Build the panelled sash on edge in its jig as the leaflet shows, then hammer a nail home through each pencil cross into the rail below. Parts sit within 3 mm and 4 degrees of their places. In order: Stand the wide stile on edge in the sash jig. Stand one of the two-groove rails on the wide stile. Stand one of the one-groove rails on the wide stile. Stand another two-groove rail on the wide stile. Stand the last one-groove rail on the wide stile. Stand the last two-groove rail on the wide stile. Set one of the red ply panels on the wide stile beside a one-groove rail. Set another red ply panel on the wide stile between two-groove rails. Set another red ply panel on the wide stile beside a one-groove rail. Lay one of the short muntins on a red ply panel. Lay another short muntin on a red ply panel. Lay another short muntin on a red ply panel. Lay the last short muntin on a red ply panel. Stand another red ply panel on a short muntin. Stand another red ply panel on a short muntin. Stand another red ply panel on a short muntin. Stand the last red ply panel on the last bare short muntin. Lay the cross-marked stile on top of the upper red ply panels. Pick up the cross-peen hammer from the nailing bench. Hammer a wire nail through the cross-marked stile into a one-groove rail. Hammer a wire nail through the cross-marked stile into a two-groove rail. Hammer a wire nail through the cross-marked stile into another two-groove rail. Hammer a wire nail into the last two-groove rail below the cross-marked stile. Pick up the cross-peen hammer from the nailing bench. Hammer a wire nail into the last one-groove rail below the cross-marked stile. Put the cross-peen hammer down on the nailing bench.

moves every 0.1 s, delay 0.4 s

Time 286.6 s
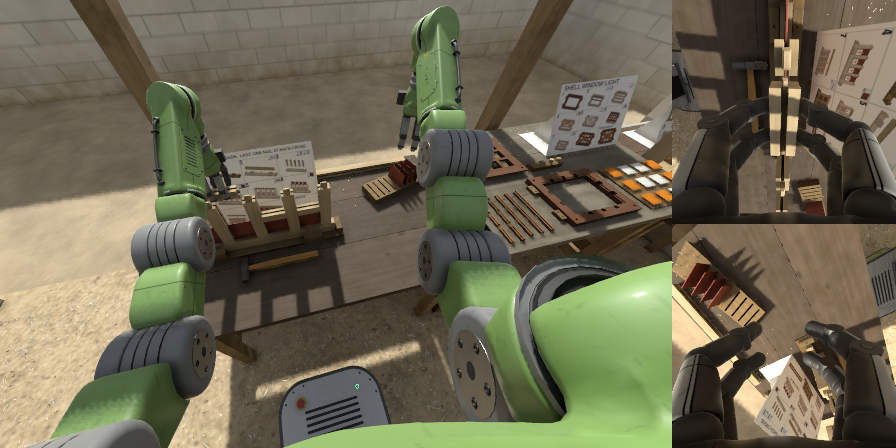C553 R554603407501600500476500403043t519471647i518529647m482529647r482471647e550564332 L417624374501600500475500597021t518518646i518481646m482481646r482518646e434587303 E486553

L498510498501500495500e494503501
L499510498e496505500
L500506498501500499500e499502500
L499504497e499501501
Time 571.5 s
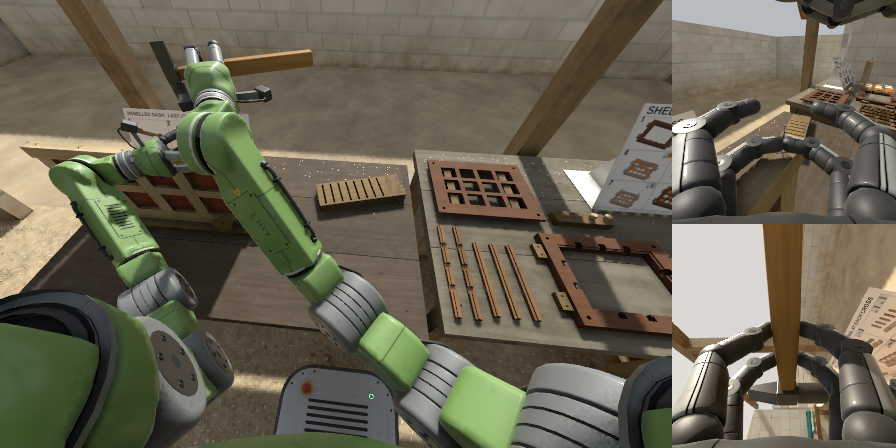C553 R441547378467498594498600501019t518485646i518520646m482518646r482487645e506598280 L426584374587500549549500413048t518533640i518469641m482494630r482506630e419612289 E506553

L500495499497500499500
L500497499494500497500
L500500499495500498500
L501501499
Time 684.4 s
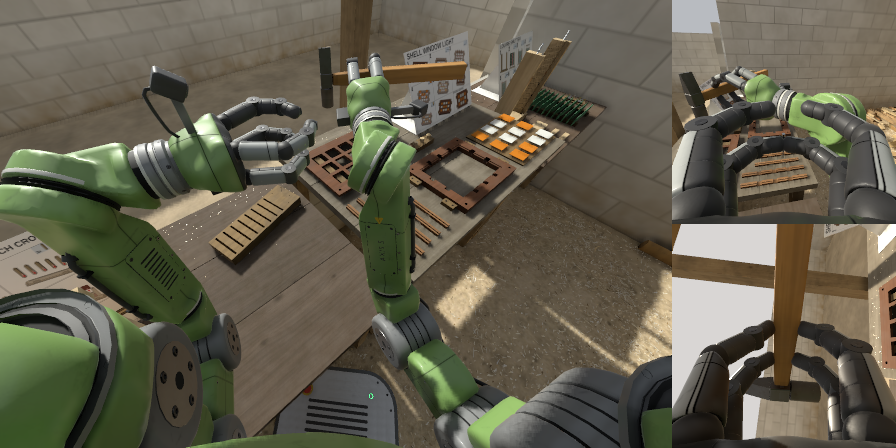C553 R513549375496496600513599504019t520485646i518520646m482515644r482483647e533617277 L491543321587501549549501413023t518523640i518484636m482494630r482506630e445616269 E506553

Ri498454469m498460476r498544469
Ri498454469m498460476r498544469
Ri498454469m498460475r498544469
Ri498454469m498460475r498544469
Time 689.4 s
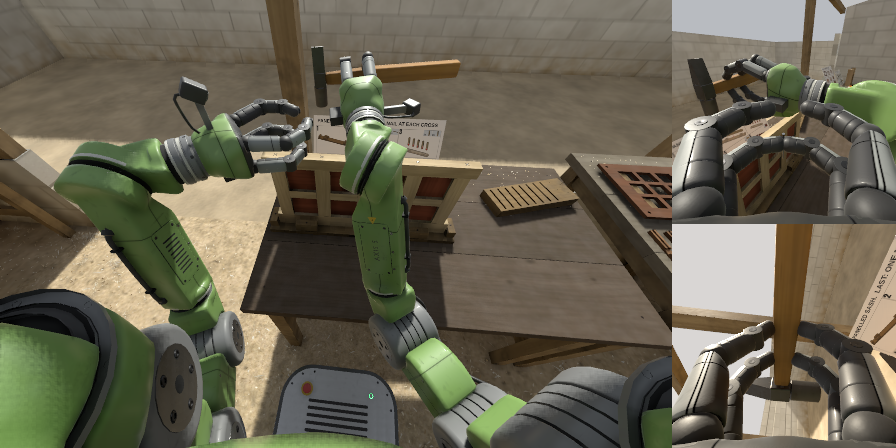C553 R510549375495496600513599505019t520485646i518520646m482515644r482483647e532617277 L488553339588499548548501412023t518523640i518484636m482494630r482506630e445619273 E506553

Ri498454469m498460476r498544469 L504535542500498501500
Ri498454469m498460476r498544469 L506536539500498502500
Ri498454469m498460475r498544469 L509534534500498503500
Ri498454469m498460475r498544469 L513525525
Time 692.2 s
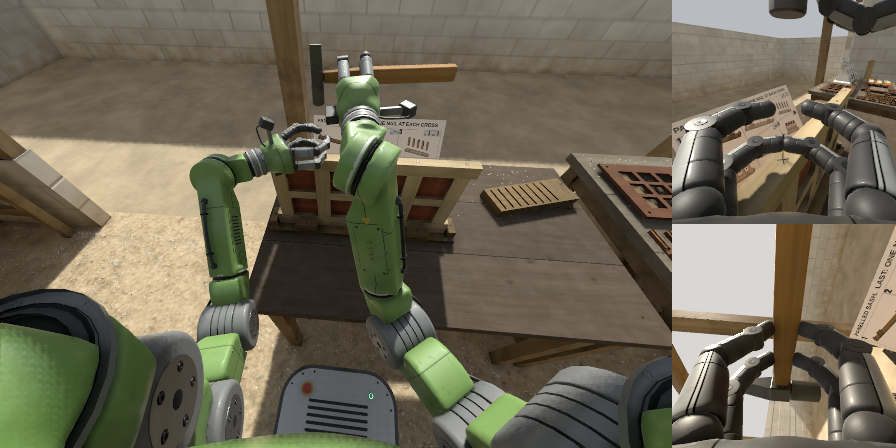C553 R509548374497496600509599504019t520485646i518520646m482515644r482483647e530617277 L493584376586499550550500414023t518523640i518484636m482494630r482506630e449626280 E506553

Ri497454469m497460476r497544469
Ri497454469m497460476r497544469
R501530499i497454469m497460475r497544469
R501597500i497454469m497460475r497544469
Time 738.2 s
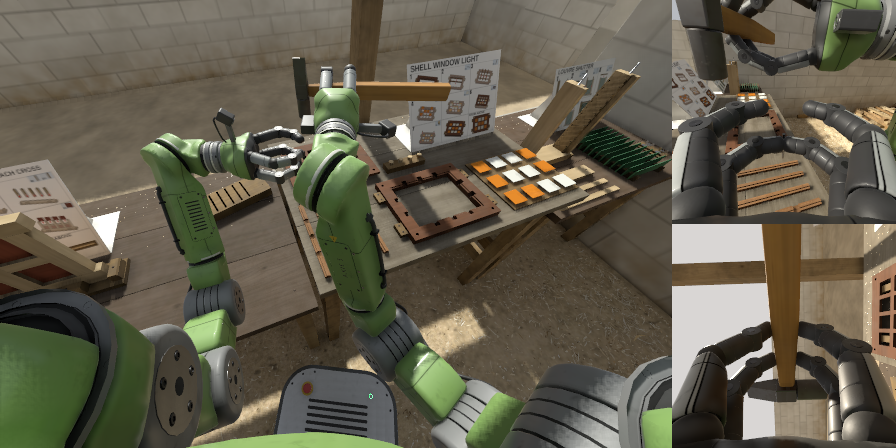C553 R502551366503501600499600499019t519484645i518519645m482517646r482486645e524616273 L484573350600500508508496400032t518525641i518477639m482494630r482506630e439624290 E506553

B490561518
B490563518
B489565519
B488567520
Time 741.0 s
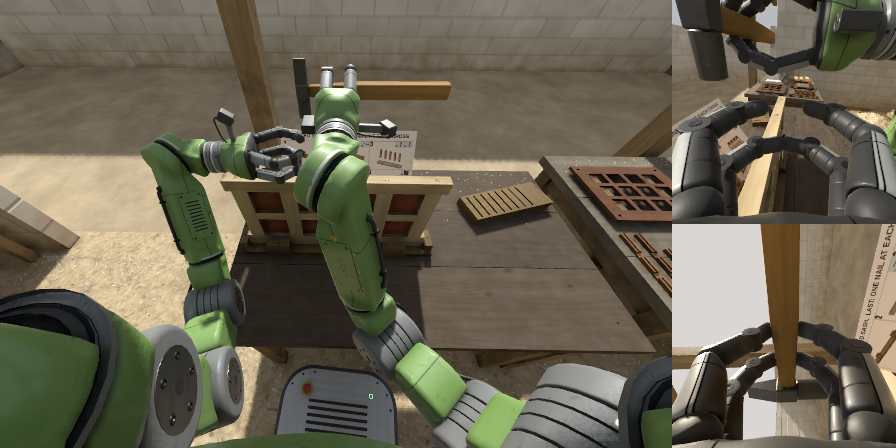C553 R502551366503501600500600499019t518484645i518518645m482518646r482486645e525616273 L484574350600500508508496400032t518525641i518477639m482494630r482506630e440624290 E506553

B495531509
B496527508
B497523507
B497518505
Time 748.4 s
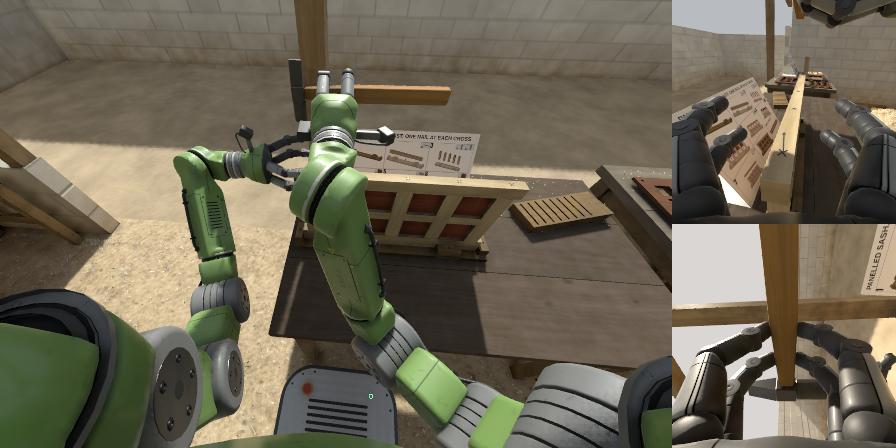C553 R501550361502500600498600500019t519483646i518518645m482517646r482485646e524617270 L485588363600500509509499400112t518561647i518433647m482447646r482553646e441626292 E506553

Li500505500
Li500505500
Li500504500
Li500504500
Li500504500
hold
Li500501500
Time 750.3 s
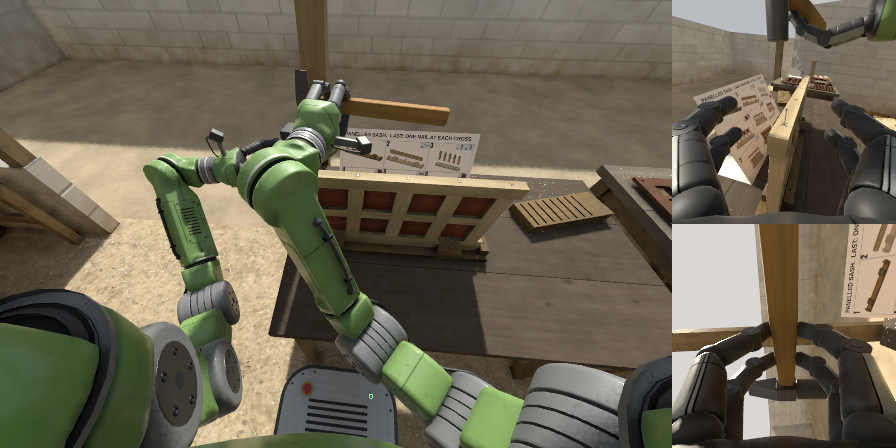C553 R500557362536508593499600491019t519483646i518518645m482517646r482486646e514612272 L466591361598498520520487403094t518555647i518445647m482445646r482555646e435628286 E506553

R491487480507513500500 L474545479491489494500
R495491488504507500500 L479545480492490494500
L483542481493491494500
L488534485495494495500
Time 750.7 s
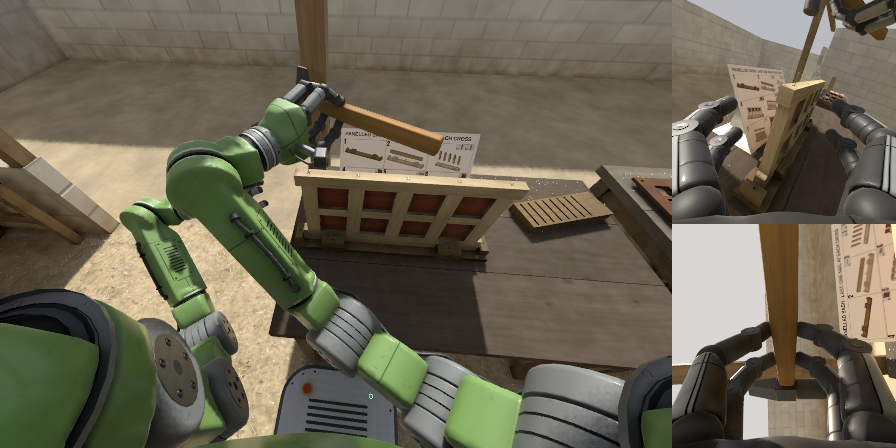C553 R497553353565503576498600498019t519483646i518518645m482517646r482486646e503604273 L450606354592493539536470412094t518555647i518445647m482445646r482555646e437635271 E506553

L492525489497496497500
L496513493498498499500
L499504497499499500500
hold
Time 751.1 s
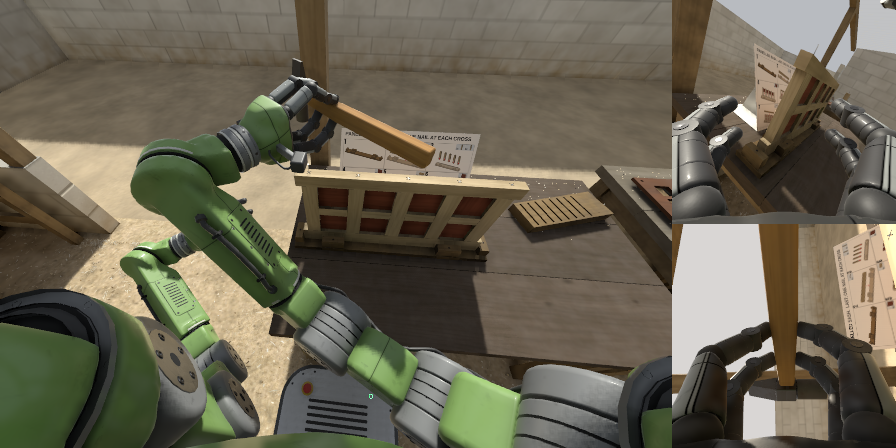C553 R496551351569500572499600501019t519483646i518518645m482517646r482486646e500602274 L442623347585490552543458420094t518555647i518445647m482445646r482555646e443640260 E506553

hold
R495506491502499499500
R491524487503497498500
R500580499
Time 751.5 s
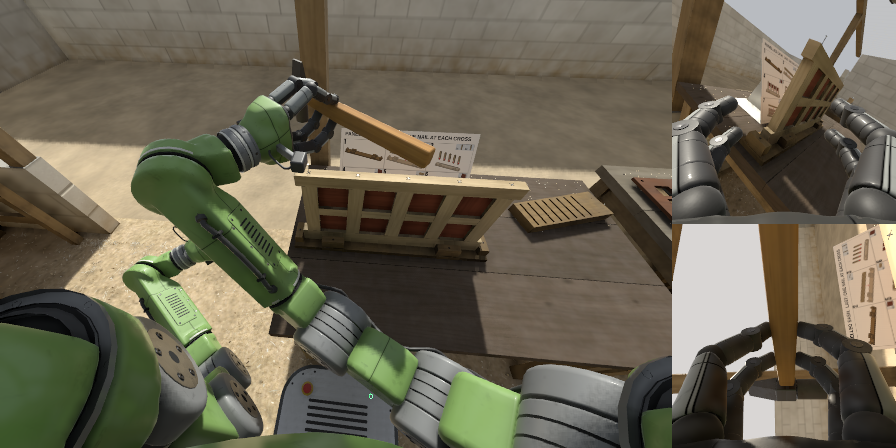C553 R496551351569500572499600501019t519483646i518518645m482517646r482486646e500602273 L441627346584489554544456422094t518555647i518445647m482445646r482555646e444641259 E506553

R514615513
R509543507
R494435489
R485400481t500530483i499458473m499461476r499544470
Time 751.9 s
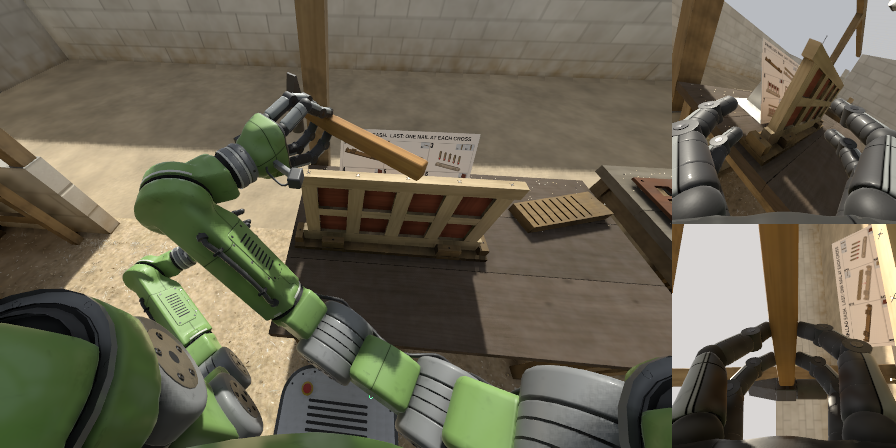C553 R494564349567497574500600504019t519483646i518518645m482517646r482485646e505611269 L441627346584489554544456422094t518555647i518445647m482445646r482555646e444641259 E506553

R489427484500500500500m499459475r499543470
R497477493
R506520502
R514587515
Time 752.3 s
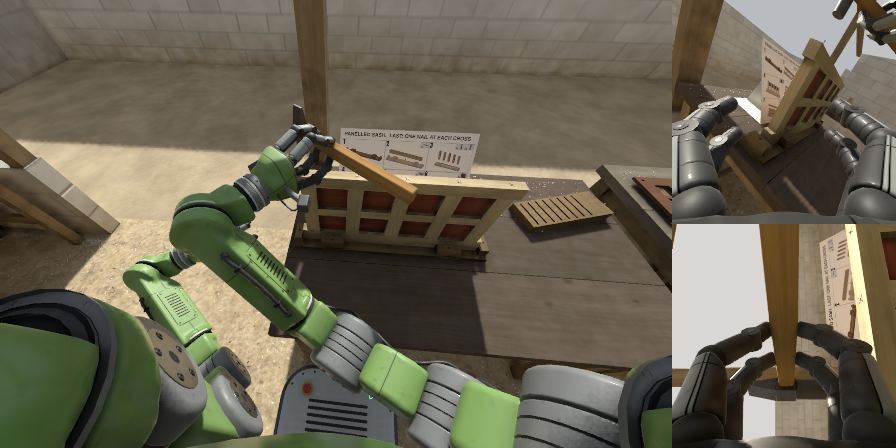C553 R493558348567497574500600504019t519483646i518518645m482517646r482485646e502608269 L441627346584490554544456422094t518555647i518445647m482445646r482555646e443641258 E506553

R519619520
R508544506 L501499499
R492434487
R484401481t499530483m499462477r500545469
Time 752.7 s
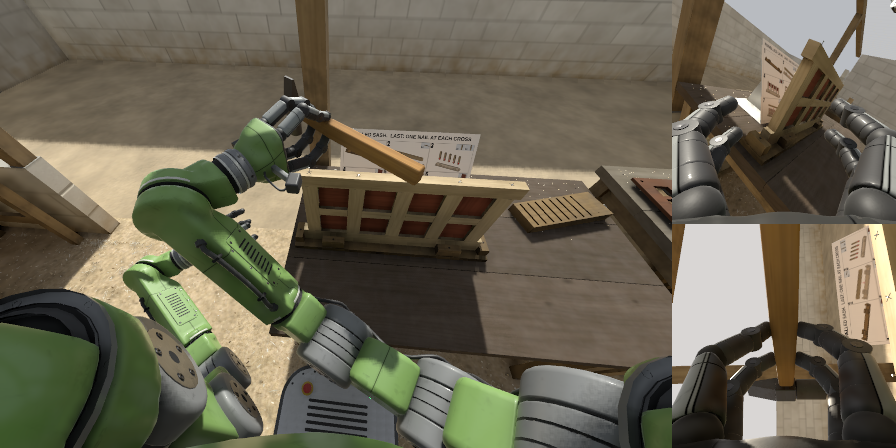C553 R494566349567497574500600504019t519483646i518518645m482517646r482485646e505612269 L441627346584490554544456422094t518555647i518445647m482445646r482555646e444641259 E506553

R489427484m499460476
R498476494
R506517502
R514585515
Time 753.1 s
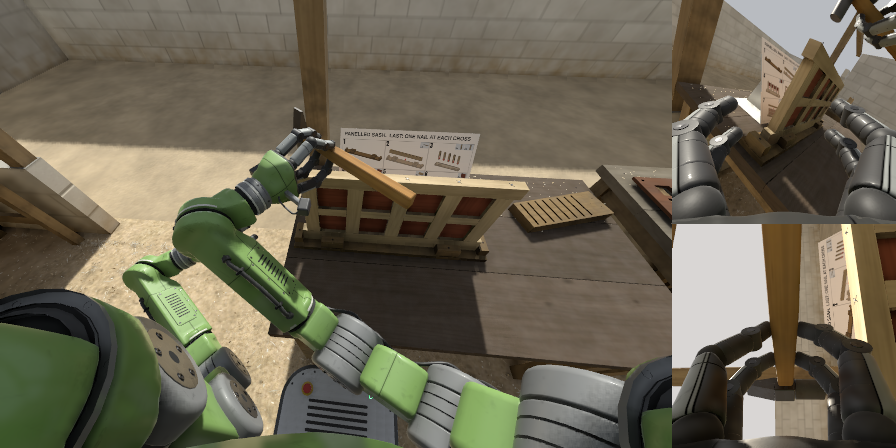C553 R493560348567497574500600504019t519483646i518518645m482516646r482485646e503609269 L441627346584490554544456422094t518555647i518445647m482445646r482555646e443641259 E506553

R519618519
R508544506
R491433487
R484399480m500462477r500545468
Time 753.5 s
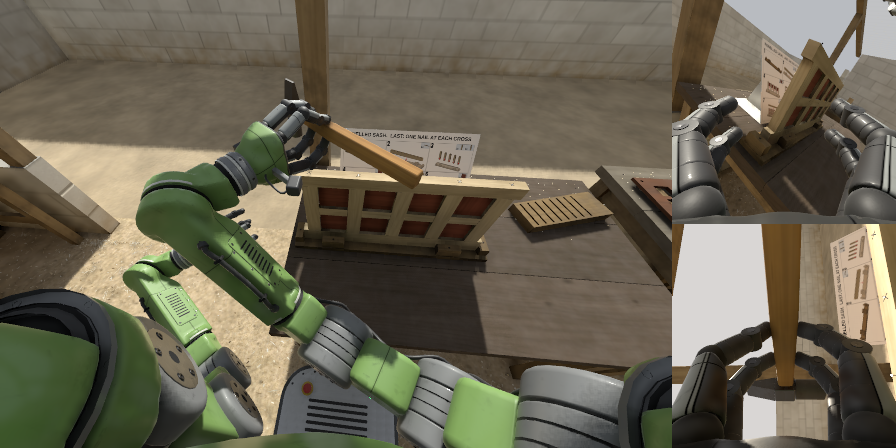C553 R494567349567497574500600504019t519483646i518518645m482516646r482485646e505613269 L441627346584490554544456422094t518555647i518445647m482445646r482555646e444641259 E506553

R489425484m500460475r500543469
R498473494
R506518503
R515587515
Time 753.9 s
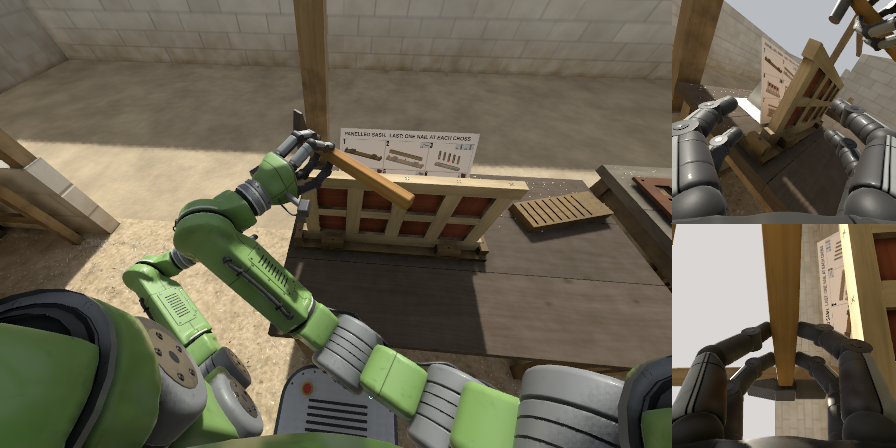C553 R492561348567497574500600504019t519484645i518518645m482516646r482485646e503610269 L441627346584490554544456422094t518555647i518445647m482445646r482555646e443641259 E506553

R519620519
R508543505
R491433487
R484397480m500463478r500546468
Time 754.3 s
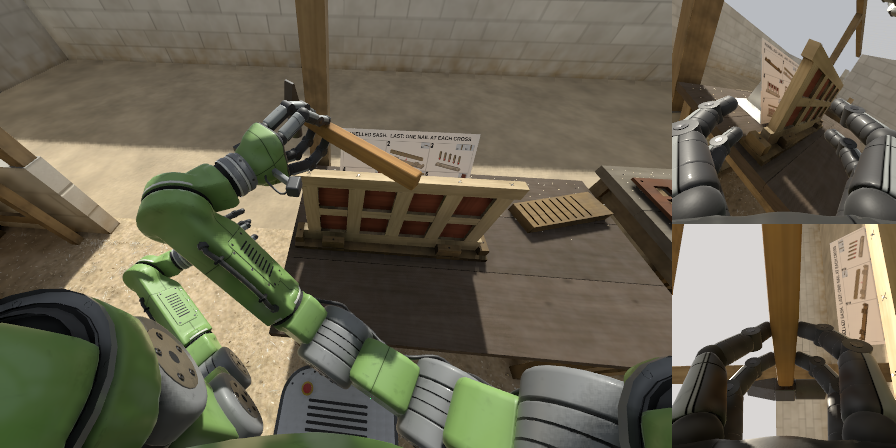C553 R494568349567497574500600504019t519484645i518518645m482516646r482485646e506613269 L441627346584490554544456422094t518555647i518445647m482445646r482555646e444641259 E506553

R489421484m500460476r500544469e473455507 Le500501500
R498473494
R506520503
R515588515
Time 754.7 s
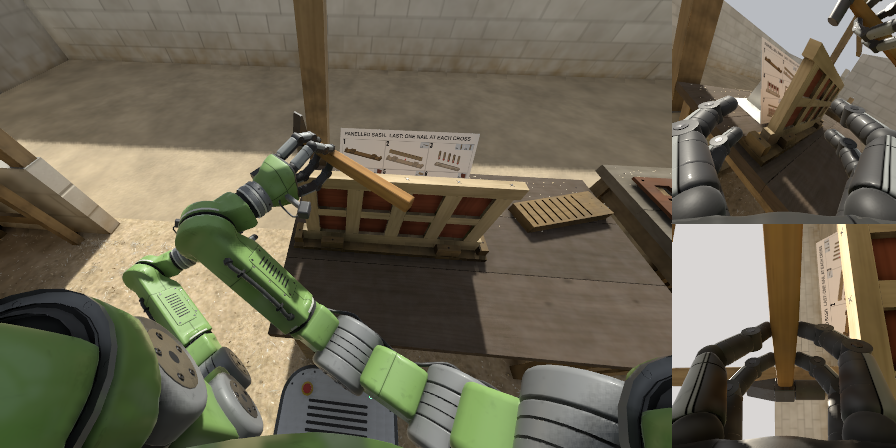C553 R492562348567497574500600504019t519484645i518518645m482516646r482485646e503610269 L441627346584490554544456422094t518555647i518445647m482445646r482555646e443641259 E506553

R519620520
R507544506
R491432486
R484396480m500463477r500546467
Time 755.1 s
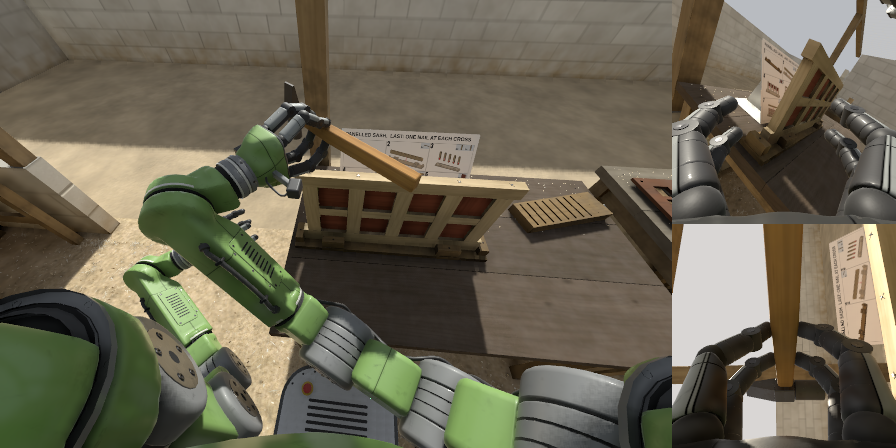C553 R494569349567497574500600504019t519484645i518518645m482516646r482485646e506613268 L441627346584490554544456422094t518555647i518445647m482445646r482555646e444641259 E506553

R489419483m500460476r500544469
R498472493
R506522503
R515590516
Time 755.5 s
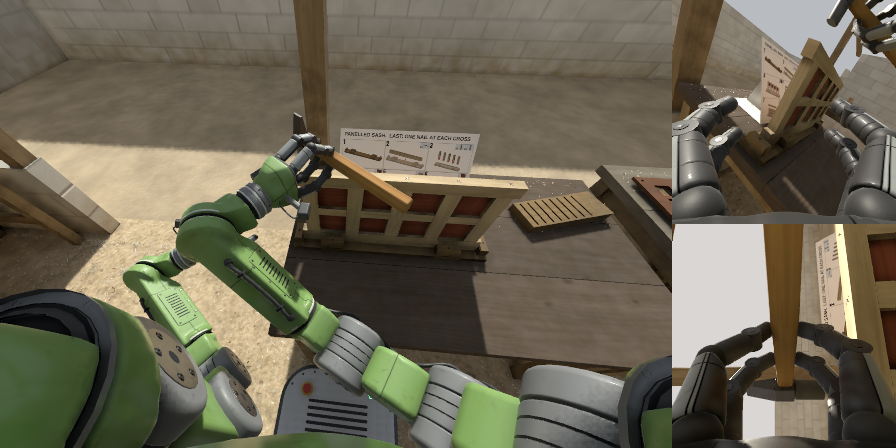C553 R492563348567497574500600504019t519484645i518519645m482516646r482485646e503610269 L441627346584490554544456422094t518555647i518445647m482445646r482555646e443641259 E506553

R519621521
R508543506
R492432486
R483394479i500458474m500463478r500546467
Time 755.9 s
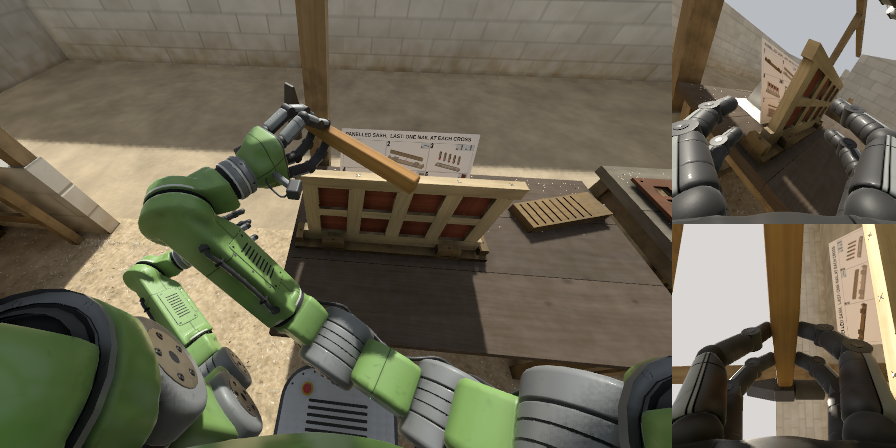C553 R493563348567497574500600504019t519484645i518518645m482516646r482485646e502608270 L441627346584490554544456422094t518555647i518445647m482445646r482555646e444641259 E506553

R488416483m500460476
R498472494
R507523503
R515592516
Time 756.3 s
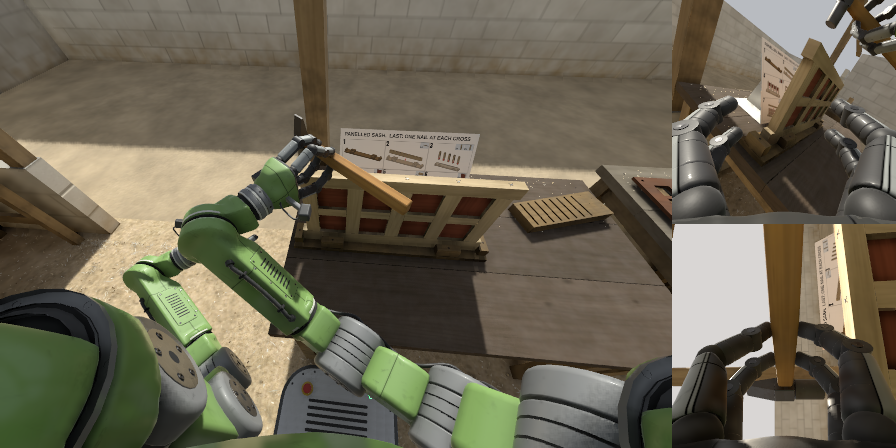C553 R492563348567497574500600504019t519484645i518519645m482516646r482485646e503611269 L441627346584490554544456422094t518555647i518445647m482445646r482555646e443641259 E506553

R519621520
R508543506
R491433487i500457473r500543469
R483394480m500463478r500547467
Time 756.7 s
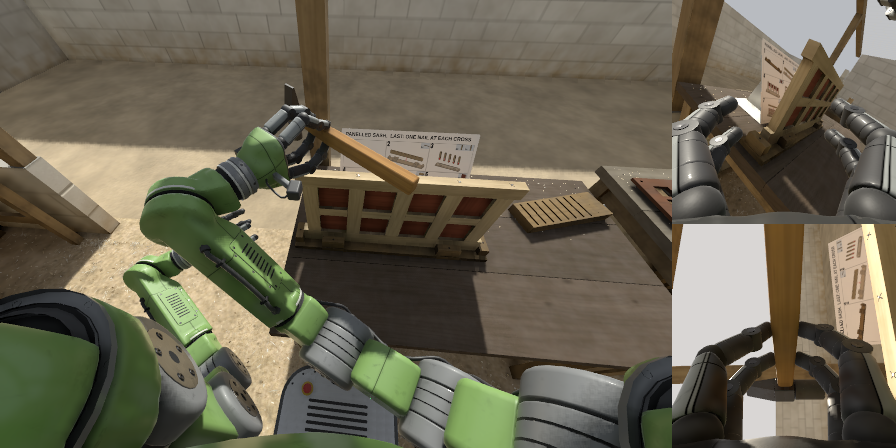C553 R494570349567497574500600504019t519484645i518519645m482516646r482485646e506614268 L441627346584490554544456422094t518555647i518445647m482445646r482555646e444641259 E506553

R488413482m500460475r500544468
R496453490
R501481496
R503497499500500500500
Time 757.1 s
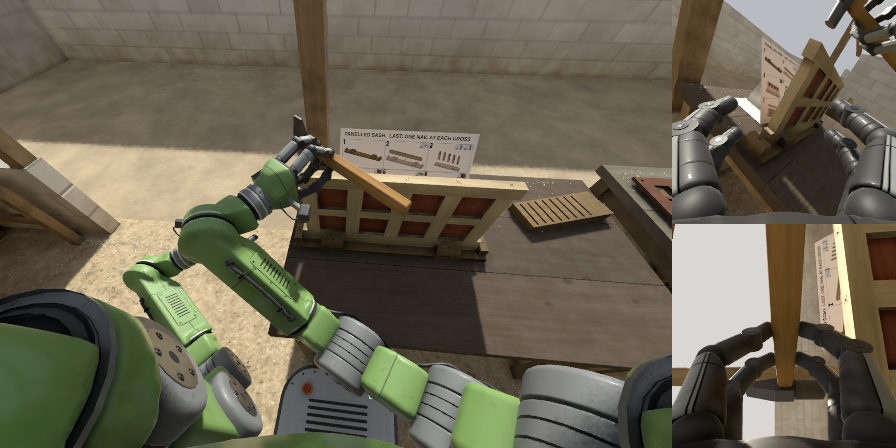C553 R492563348567497574500600504019t519484645i518519645m482517646r482485646e503611269 L441627346584490554544456422094t518555647i518445647m482445646r482555646e443641259 E506553

hold
hold
hold
hold
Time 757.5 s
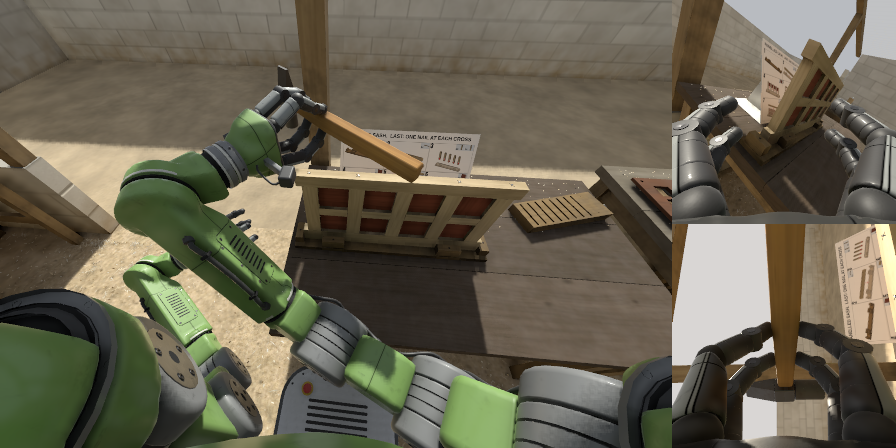C553 R491552346567497574501600503019t519484645i518519645m482517646r482485646e499604270 L441627346584490554544456422094t518555647i518445647m482445646r482555646e443641259 E506553

R504515501498499500500
R508540506495499500500
R514594516
R519621520
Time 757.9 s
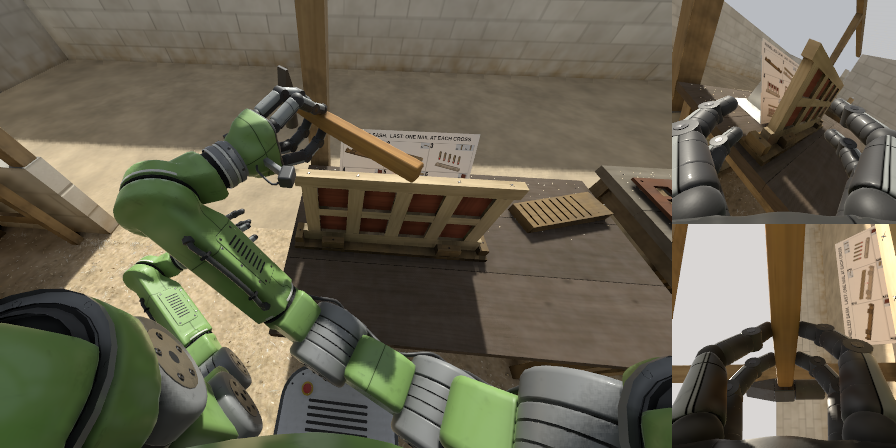C553 R491552346567497574501600503019t519484645i518519645m482517646r482485646e499604270 L441627346584490554544456422094t518555647i518445647m482445646r482555646e444641259 E506553

R508544506
R492433487
R483394480t499528484m500464478r500548466e462443511 Le500501500
R487410482m500461477r500544469
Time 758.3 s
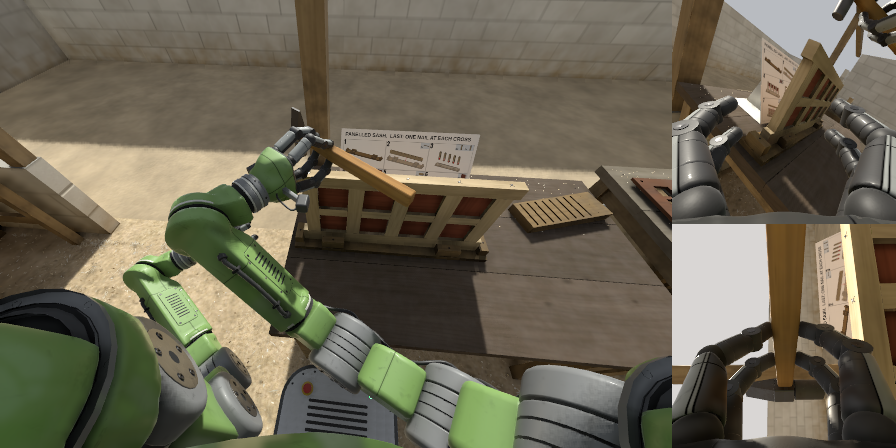C553 R496584352566500575502600498019t519484645i518519645m482516646r482485646e511620267 L441627346584490554544456422094t518555647i518445647m482445646r482555646e444641259 E506553

R495451489
R501480495
hold
hold
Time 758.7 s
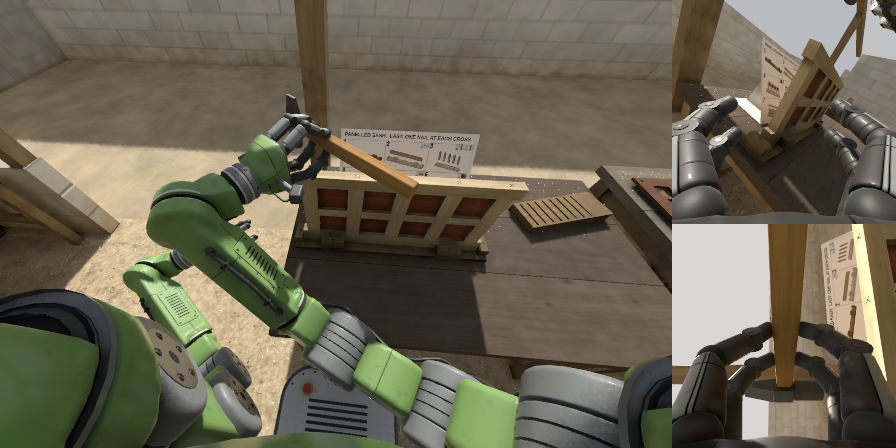C553 R491556346567501574501600498019t519484645i518519645m482516646r482485645e501605270 L441627346584489554544456422094t518555647i518445647m482445646r482555646e444642259 E506553

hold
hold
B499500500
B493495500
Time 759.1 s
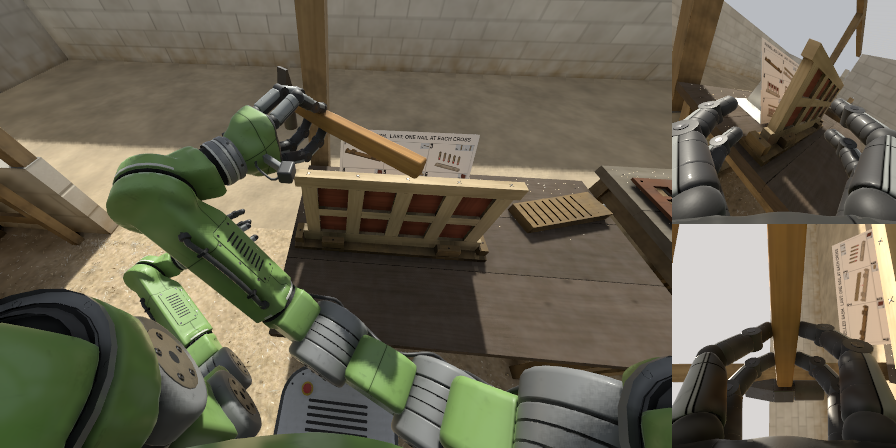C553 R491551345567501575501600498019t519484645i518519645m482516646r482485645e499602270 L441627346584490554545456422094t518555647i518445647m482445646r482555646e443642259 E506553

B481487501
B468477501
B458471501
B453467501
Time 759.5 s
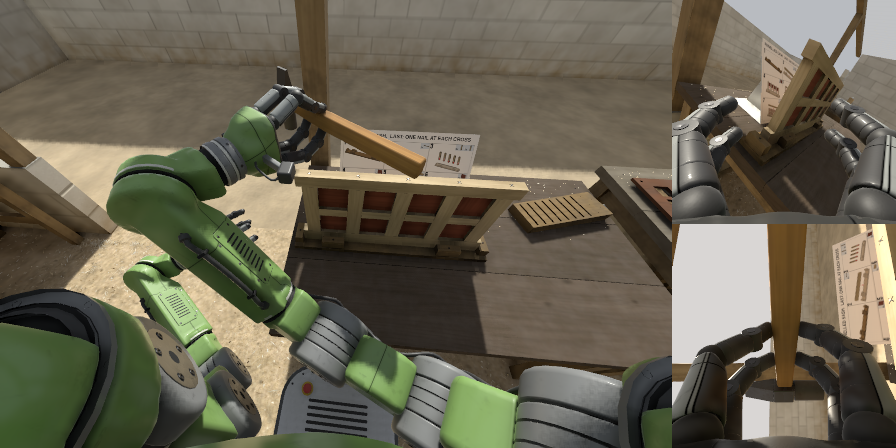C553 R491552345567501575502600498019t519484645i518519645m482516646r482485645e500602269 L441628346584490554544456422094t518555647i518445647m482445646r482555646e444642258 E506553

B454467501
B460471501
B470479501
B484489500
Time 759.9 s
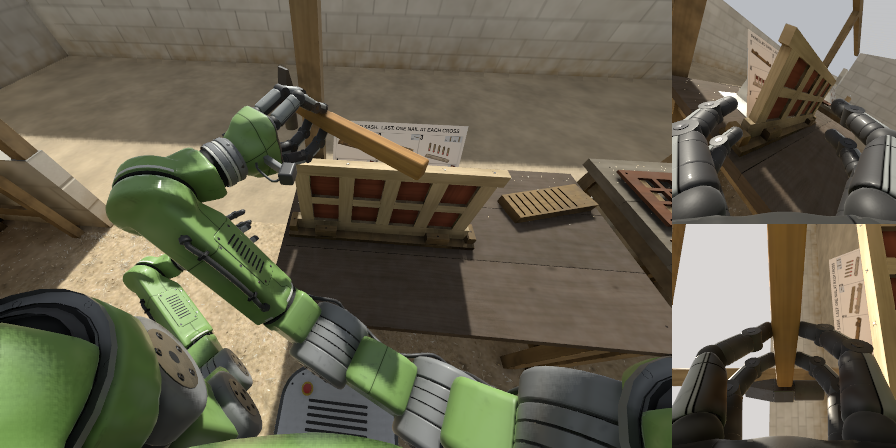C553 R491551344567500575501600498019t519484645i518519645m482516646r482485645e499603269 L441627345584490553544456422094t518555647i518445647m482445646r482555646e444642258 E506553

hold
hold
hold
hold
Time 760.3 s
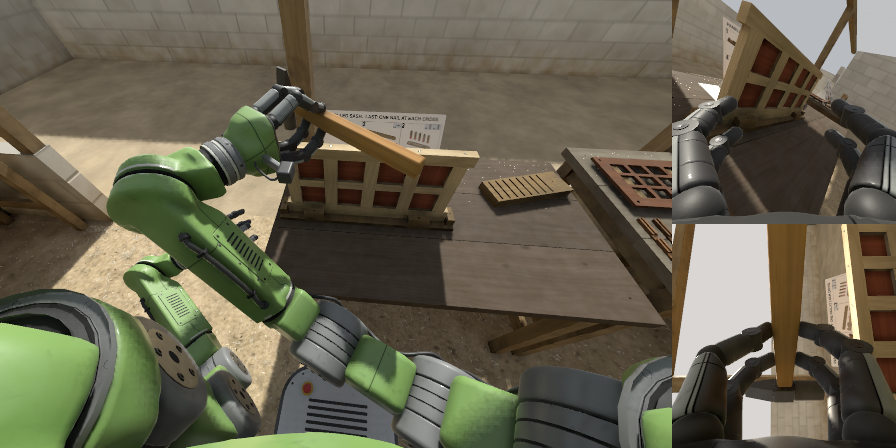C552 R490551346567500575501600499019t519484645i518519645m482516646r482485645e498602272 L440627347584490554545457422094t518555647i518445647m482445646r482555646e442642261 E506553

hold
hold
hold
hold
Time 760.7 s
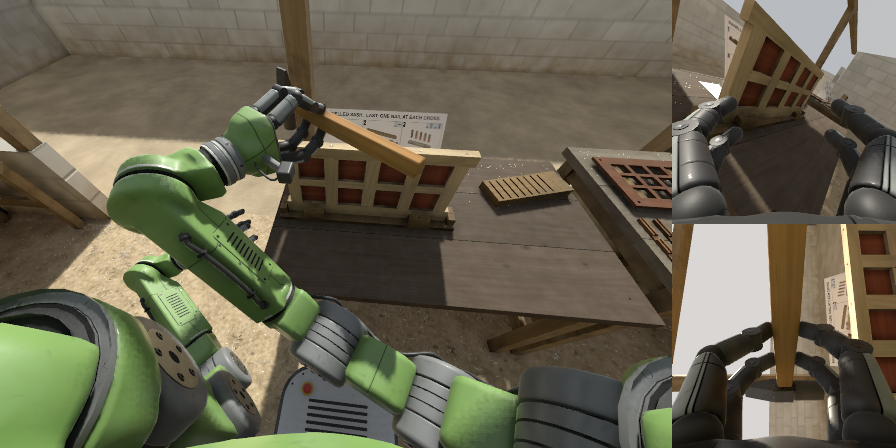C553 R491552345567501575502600498019t519484645i518519645m482516646r482485645e500602269 L441628346584490554544456422094t518555647i518445647m482445646r482555646e444642258 E506553

hold
hold
R504513501494499501500
R507529504487498501500
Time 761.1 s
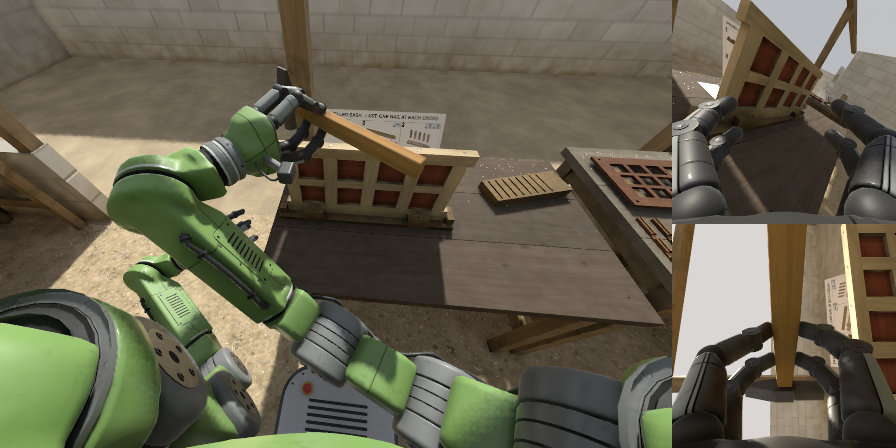C553 R491551346567500575501600498019t519484645i518519645m482516646r482485645e499602270 L441627346584490554544456422094t518555647i518445647m482445646r482555646e443642259 E506553

R511545508481497501500
R513553509477496501500
R515558508475495502500
R517558506475496504500t500527485m500460475r500544468
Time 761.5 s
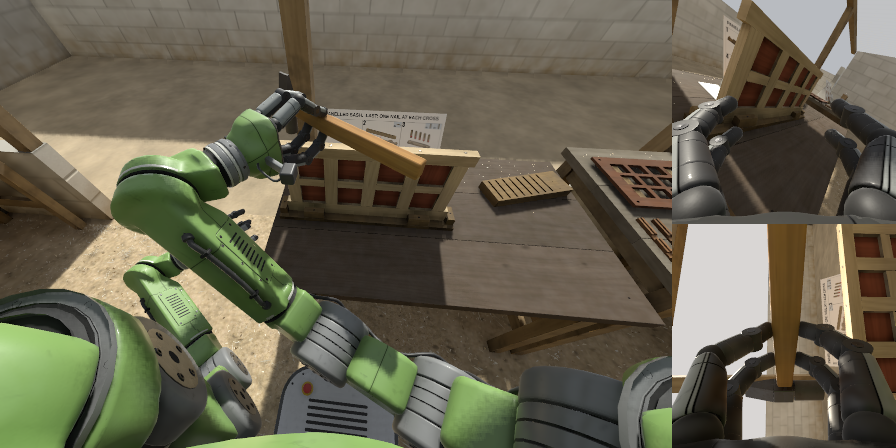C553 R492557347566507575501599489019t519484645i518519645m482516646r482485645e501604270 L441627346584490554544456422094t518555647i518445647m482445646r482555646e444642259 E506553

R518557505475496505500
R519557504475496506500
R520558504474495507500
R522558504474495509500
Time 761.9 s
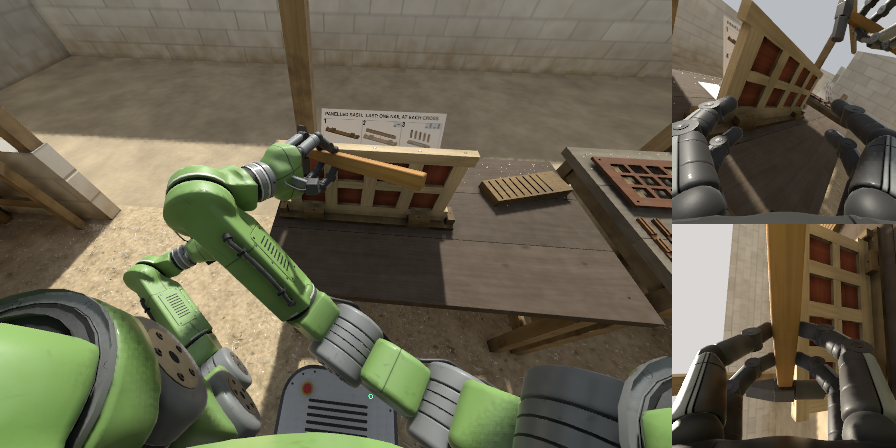C553 R498582350561534572501590457019t519484645i518519645m482517646r482485645e508609271 L441627346584490554544456422094t518555647i518445647m482445646r482555646e444642259 E506553

R522557505474496510500
R523556505474496512500e527497508 Le500501500
R522555506474495514500
R522553507474495516500
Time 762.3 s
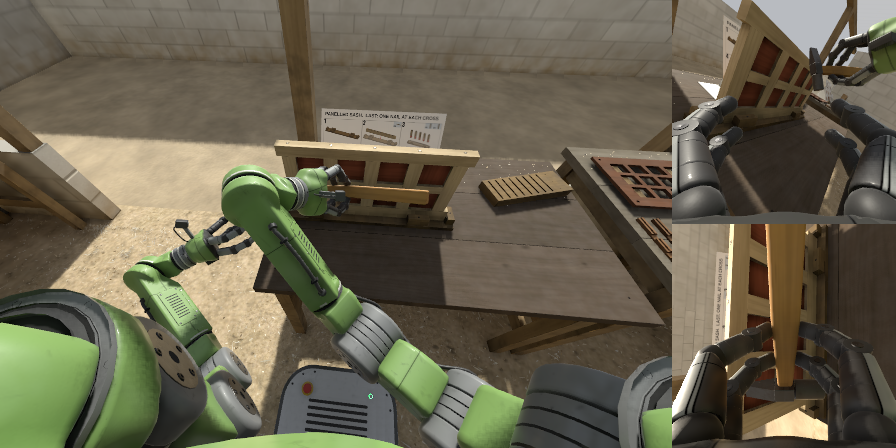C553 R505607352552563558498568427019t519484645i518519645m482517646r482485645e517613273 L441627346584490554544456422094t518555647i518445647m482445646r482555646e443642259 E506553

R521549509474495518500
R520543510476495520500
R517539510478496521500
R514537509482497520500
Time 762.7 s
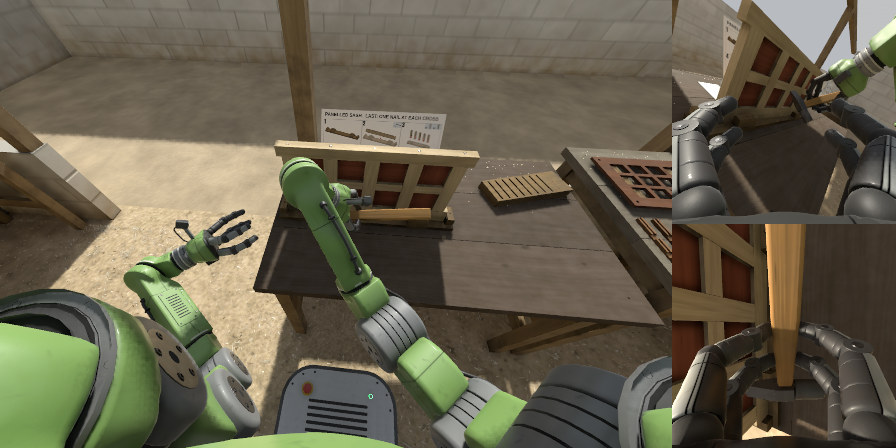C553 R514632355535588531494535407019t519484645i518519645m482517646r482485645e528614278 L441628346584490554544456422094t518555647i518445647m482445646r482555646e443642259 E506553

R509532506489498514500
R504527502
R501515500500499502500
R500504499e501484496
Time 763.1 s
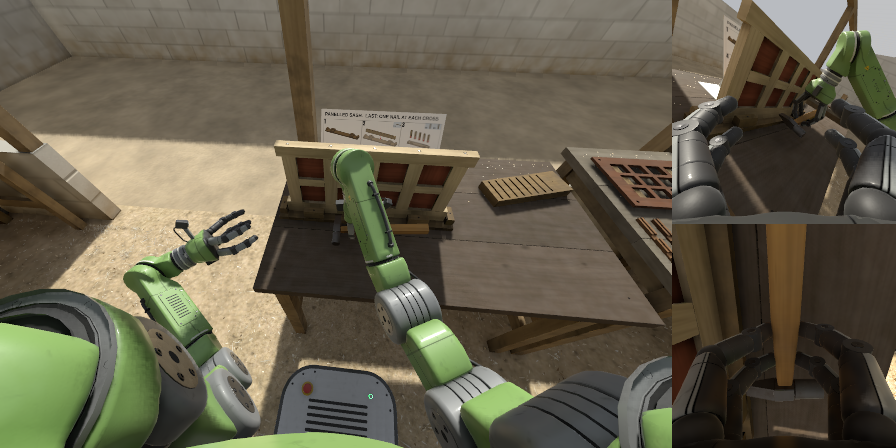C553 R519651358508600501495502400019t519484645i518519645m482517646r482485645e536615288 L441628346584490554545456422094t518555647i518445647m482445646r482555646e443642259 E506553

Re501479497
hold
Re501478497
Re501478497
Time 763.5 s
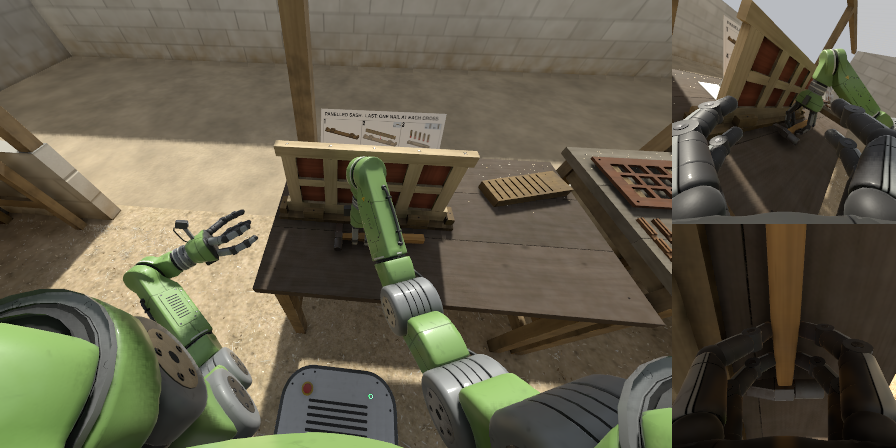C553 R520658359502600497496497400019t519484645i518519645m482517646r482485645e538619289 L441628346584490554544456422094t518555647i518445647m482445646r482555646e443642259 E506553

Re501478497
R501498500
Re501478498
hold
Rt499527486i501456472m501460475e501478497
Re501478497
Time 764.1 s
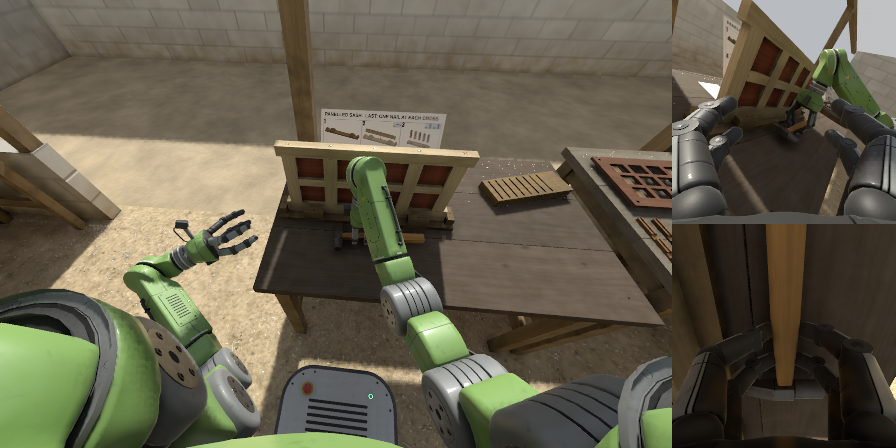C553 R520658359502600498496498400019t519484645i518519645m482517646r482485645e538619289 L441628346584490554544456422094t518555647i518445647m482445646r482555646e443642259 E506553

hold
hold
R501505498499500501500
R501512497
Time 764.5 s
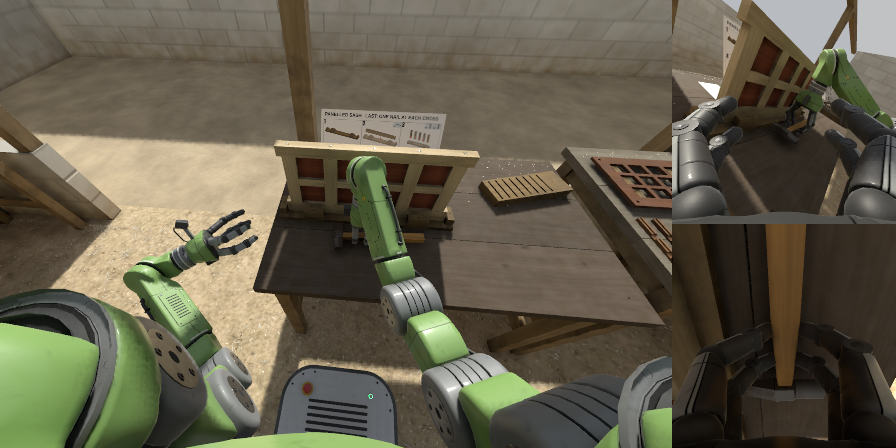C553 R520658359502600498496498400019t518484645i518519645m482517646r482485645e538619290 L441628346584490554544456422094t518555647i518445647m482445646r482555646e443642259 E506553

R501513497
R501509498
Re500497500
R501500499
hold
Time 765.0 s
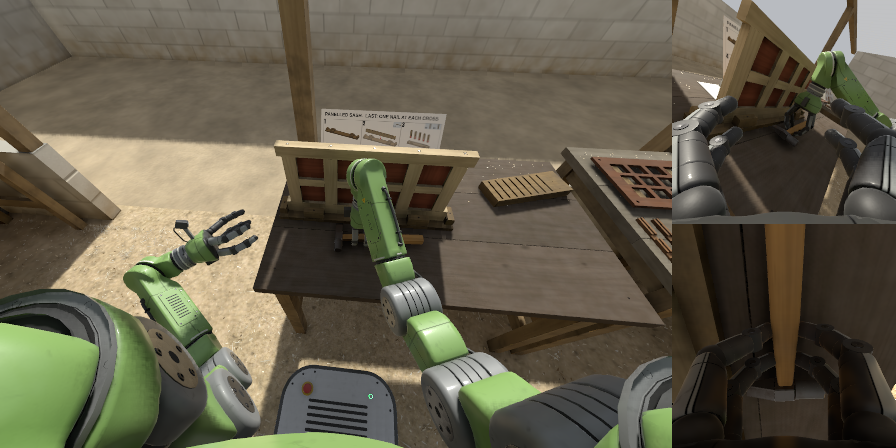C553 R520662359502600497496497400019t518484645i518519645m482517646r482485645e538622289 L441628346584490554544456422094t518555647i518445647m482445646r482555646e443642259 E506553

hold
R500499499500500500500t500521490i500465481m500468483r500536478
Rt500507498i500487496m500488496r500514495
Rt500499500i500500501m500500501r500500501
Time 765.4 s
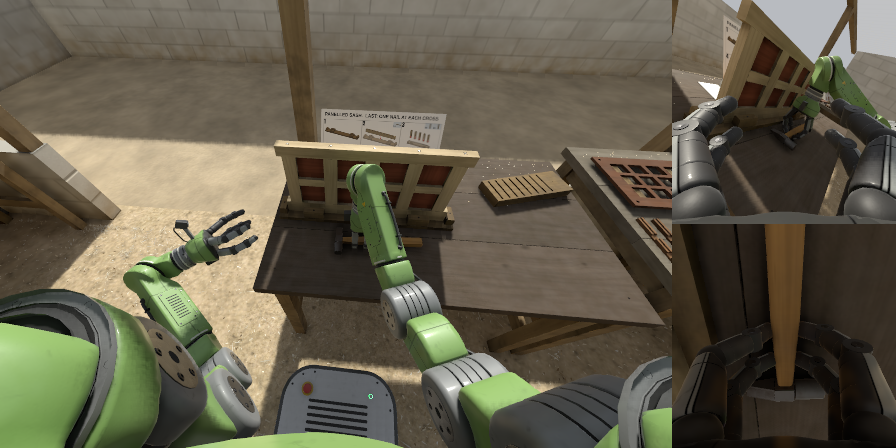C553 R520664358502600497496497400019t518484645i518519645m482517646r482485645e539622289 L441628346584490554544456422094t518555647i518445647m482445646r482555646e443642259 E506553

R501499499t500499500i500501500m500501500r500499500
Rt500499499i500501499m500501499r500499499
Rt500499499i500501499m500501499r500499499
Rt500495500i500505500m500507500r500494500
